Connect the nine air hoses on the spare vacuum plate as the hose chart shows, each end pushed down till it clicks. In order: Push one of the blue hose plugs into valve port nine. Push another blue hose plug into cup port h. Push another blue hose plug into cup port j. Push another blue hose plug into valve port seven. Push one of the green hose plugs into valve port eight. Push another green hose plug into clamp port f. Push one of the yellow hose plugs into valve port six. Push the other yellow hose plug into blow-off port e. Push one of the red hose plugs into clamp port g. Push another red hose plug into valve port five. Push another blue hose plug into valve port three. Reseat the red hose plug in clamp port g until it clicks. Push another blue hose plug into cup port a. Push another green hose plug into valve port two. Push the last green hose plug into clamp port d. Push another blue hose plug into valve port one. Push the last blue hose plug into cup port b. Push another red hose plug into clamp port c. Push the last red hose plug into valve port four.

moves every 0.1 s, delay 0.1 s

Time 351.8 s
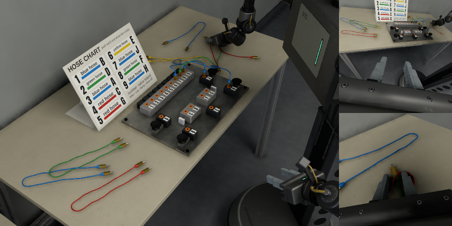C542 R557807741448550569580500560025e597706712 L577728441456550575586500551040e672693405

R499500499500500500491
R499500499500500500492
R500501500500500500494
R500501500500500500495
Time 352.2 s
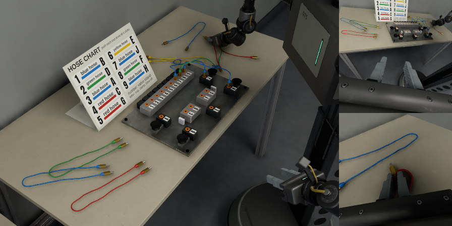C542 R557807741448550569580500560010e597706712 L577728441456550575586500551040e672693405

hold
hold
R500500500500500500524
hold
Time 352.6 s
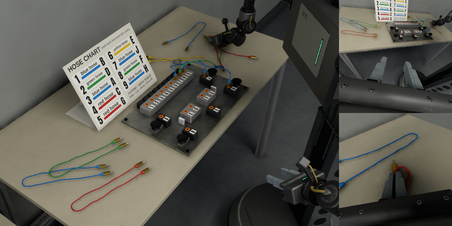C542 R557807741448550569580500560004e597707712 L577728441456550575586500551040e672693405

hold
hold
R501499500
R502497498
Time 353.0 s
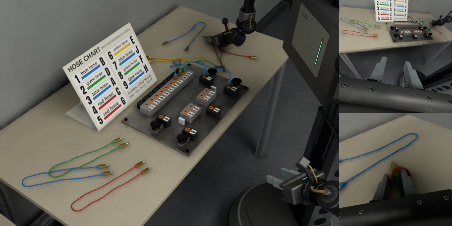C542 R557807741448550569580500560028e597707712 L577728441456550575586500551040e672693405

R504494495
R506490492
R508486489
R510483487
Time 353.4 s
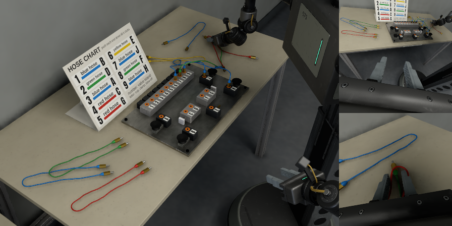C542 R559805739448550569580500560028e598705712 L577728441456550575586500551040e672693405

R510483487
R510484488500500500500e508497503
R508487490
R505491494
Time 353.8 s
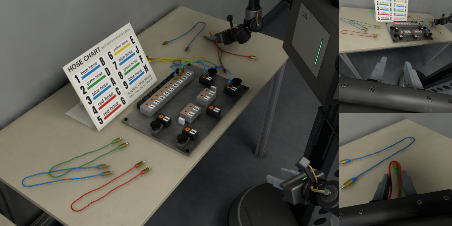C542 R563798734448550569580500560028e600703713 L577728441456550575586500551040e672693405

R502495496
hold
hold
hold
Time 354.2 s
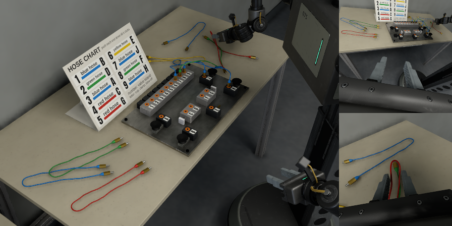C542 R564796732448550569580500560028e601703714 L577728441456550575586500551040e672693405

hold
hold
hold
hold
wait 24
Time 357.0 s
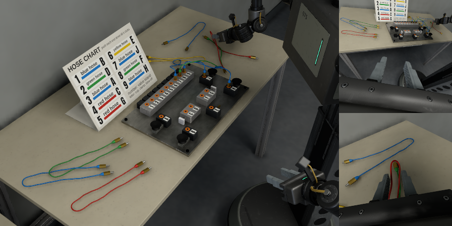C542 R564796732448550569580500560028e601703713 L577728441456550575586500551040e672693405

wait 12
R497500498500498500500
R492501494500495500500
R485502488500491500500
R479503484500488500500
R475504481500485500500
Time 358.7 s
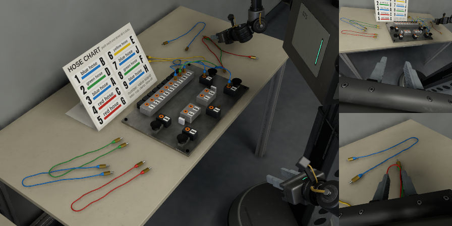C542 R561796730444550566576500565028e601704713 L577728441456550575586500551040e672693405

R474505481500484500500
R478507483500487500500
R483510486500490500500
R490511491500494500500
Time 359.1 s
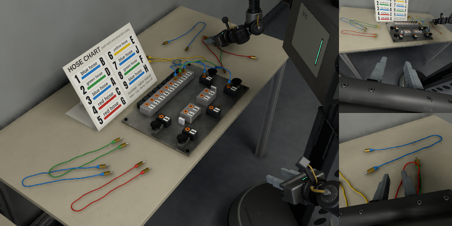C542 R552798723432550554562500578028e599706712 L577728441456550575586500551040e672693405

R496509496500497500534
R499505499
hold
hold
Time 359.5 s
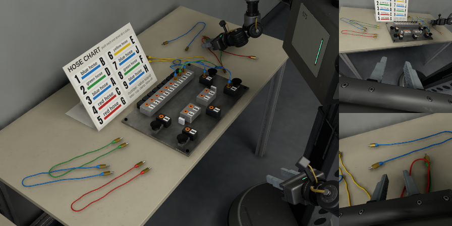C542 R549802720429550550558499582042e598709711 L577728441456550575586500551040e672693405

R500500500
hold
R500499500
R500494500
R501487501
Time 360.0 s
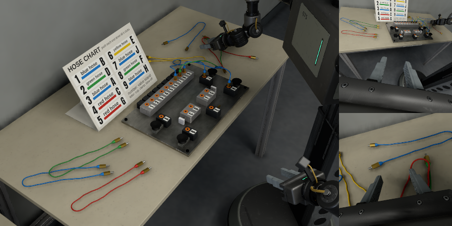C542 R549802720429550550558499582062e598709711 L577728441456550575586500551040e672693405

R503480505500501500500
R507478510500503500478
R514483520500506500500
R519492529500509500500
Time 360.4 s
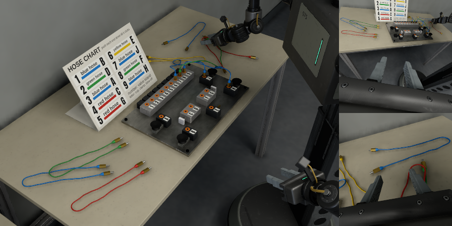C542 R550795722430550551559499581062e600703713 L577728441456550575586500551040e672693405

R522501534500511500500
R521505532500511500500
R516507524500508500500
R510506514500505500500
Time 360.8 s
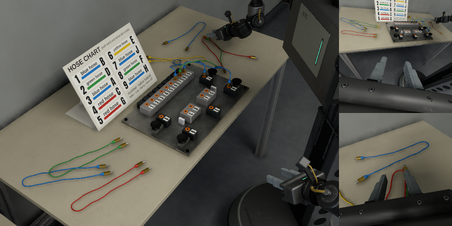C542 R558794734438550560569500572040e603699715 L577728441456550575586500551040e672693405

R505504506500503500500
hold
hold
hold
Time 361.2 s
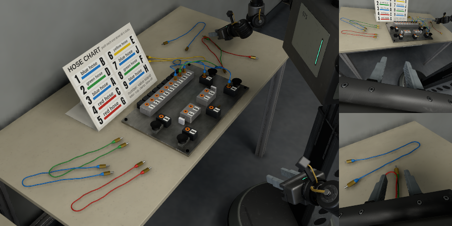C542 R561796738441550563573500569040e603700715 L577728441456550575586500551040e672693405

R494502499498501498478
R488504497495503496500
R481505494491505493500
R477506492489507491500
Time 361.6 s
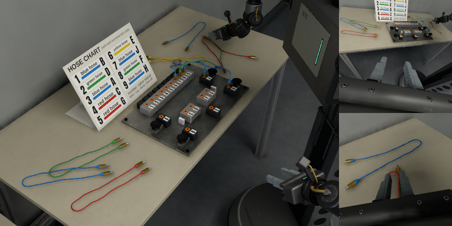C542 R558797737444554562574500567018e603697715 L577728441456550575586500551040e672693405

R478508493489507490500
R482513494490506491500
R488517496492505493500
R494517498
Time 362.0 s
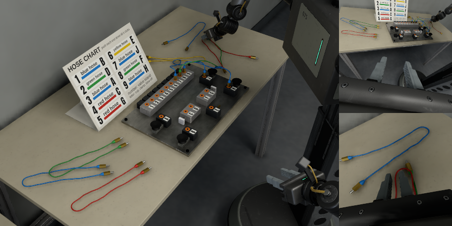C542 R549801734456568558580500560018e603692716 L577728441456550575586500551040e672693405

R499512499
R501506500
hold
hold
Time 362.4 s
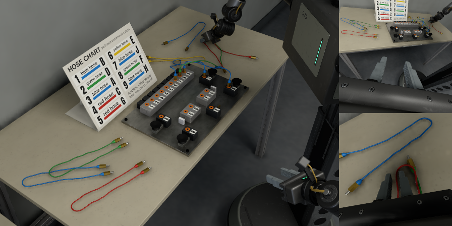C542 R548805734458571557581500559018e600695715 L577728441456550575586500551040e672693405

hold
hold
R500502500
R500504500
R500505500
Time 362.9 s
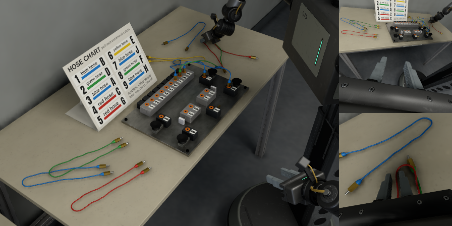C542 R549805734458571557581500559018e600695715 L577728441456550575586500551040e672693405

R500505500
R500505500
R500505500
hold
